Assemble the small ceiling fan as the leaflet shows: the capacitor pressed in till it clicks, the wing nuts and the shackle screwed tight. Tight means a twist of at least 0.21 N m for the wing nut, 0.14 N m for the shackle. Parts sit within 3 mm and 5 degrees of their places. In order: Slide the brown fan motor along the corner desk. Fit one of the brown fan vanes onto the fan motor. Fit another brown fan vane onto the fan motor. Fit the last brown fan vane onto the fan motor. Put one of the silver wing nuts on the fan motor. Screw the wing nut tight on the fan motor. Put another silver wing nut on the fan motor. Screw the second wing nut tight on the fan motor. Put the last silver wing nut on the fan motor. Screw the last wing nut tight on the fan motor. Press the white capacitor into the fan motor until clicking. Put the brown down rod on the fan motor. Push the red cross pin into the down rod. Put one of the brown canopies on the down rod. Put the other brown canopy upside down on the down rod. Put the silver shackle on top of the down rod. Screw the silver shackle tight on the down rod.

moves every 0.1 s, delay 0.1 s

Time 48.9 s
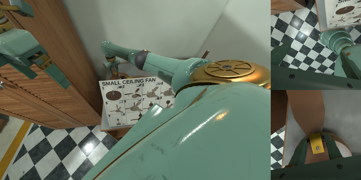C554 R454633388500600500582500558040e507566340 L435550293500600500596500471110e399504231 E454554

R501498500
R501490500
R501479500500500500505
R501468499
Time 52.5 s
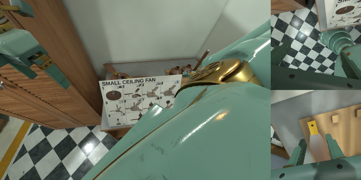C554 R585625333500600500492500600045e600502311 L435550293500600500596500471110e398504231 E454554

R501523497
R500514499
hold
hold
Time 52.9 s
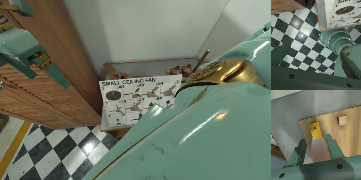C554 R585632332500600500492500600045e601508314 L435550293500600500596500471110e398504231 E454554

hold
Re504502495
Re510506488
Re515510481
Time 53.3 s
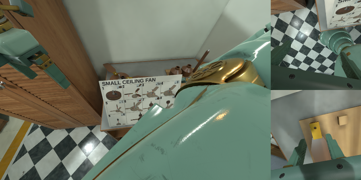C554 R585631332500600500492500600045e603509312 L435550293500600500596500471110e399504231 E454554

Re516512479
Re515513478
Re514515478
Re513516478
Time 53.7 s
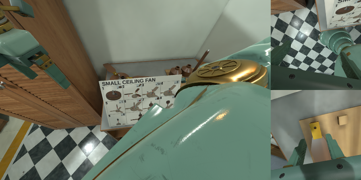C554 R585631332500600500492500600045e609515303 L435550293500600500596500471110e398504231 E454554

Re513518477
Re512520476
Re511522476
Re509523476
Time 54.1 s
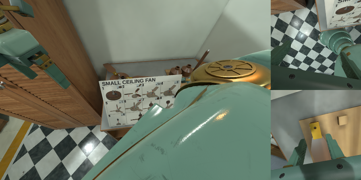C554 R585632332500600500492500600045e614523293 L435550293500600500596500471110e398504231 E454554

hold
Re502506494
hold
hold
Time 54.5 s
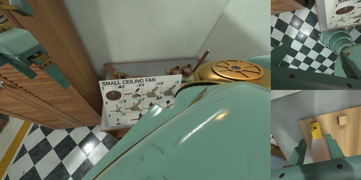C554 R585631332500600500492500600045e616527289 L435550293500600500596500471110e398504231 E454554

hold
R501507501
R501515501
R501520502
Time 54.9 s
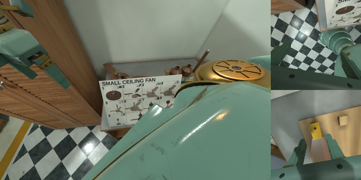C554 R585635333500600499492501600045e616529291 L435550293500600500596500471110e398504231 E454554

R500520501e499514509
R500516500
R500511499
R500505499
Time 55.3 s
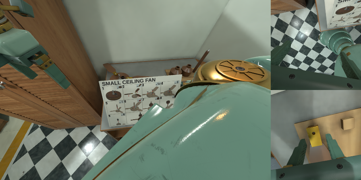C554 R585642333500600499492501600045e615534294 L435550293500600500596500471110e398504231 E454554

hold
hold
R500500500501499500460
R500500500501500500460
R500499500500500500463
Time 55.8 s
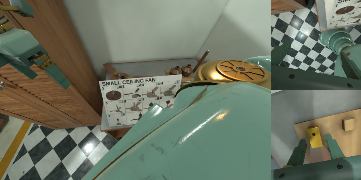C554 R585642333500600500491500600026e615534294 L435550293500600500596500471110e398504231 E454554

hold
R500498500
R500489501
R499478503e501490492
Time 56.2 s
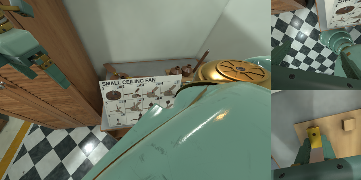C554 R585642333500600500491500600025e615533294 L435550293500600500596500471110e398504231 E454554

R496467511e501486492
R494461520e499484499
R490461528e497486508
R486465534e495491516
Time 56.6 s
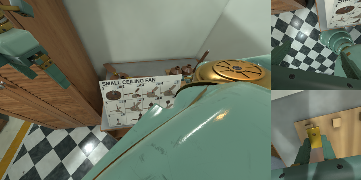C554 R583627339500600500491500600025e615527293 L435550293500600500596500471110e398504231 E454554

R480475540e491499530
R475485545e488506539
R472492547e486511541
R471494546
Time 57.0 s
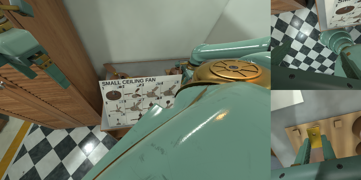C554 R574618356500600499491501600025e610528307 L435550293500600500596500471110e398504231 E454554

R467495541501501500500
R462495534501503500500
R456495525501505500500
R451495518501507500500
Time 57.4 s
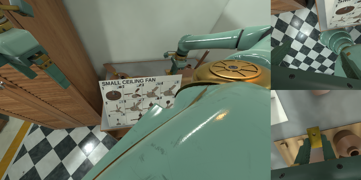C554 R559616373500600500494500600025e601533324 L435550293500600500596500471110e398504231 E454554

R447496513501508500500
R444496511500508500500
R443496510500508500500
R443496509500508500500
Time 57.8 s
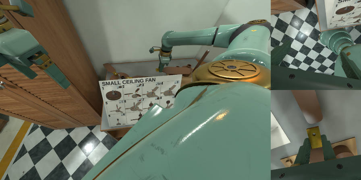C554 R536615378500600500506500600025e588539337 L435550293500600500596500471110e398504231 E454554

R444497509501509500500
R445498510501509500500e457509525
R447499510501512500500
R449499509501516500500
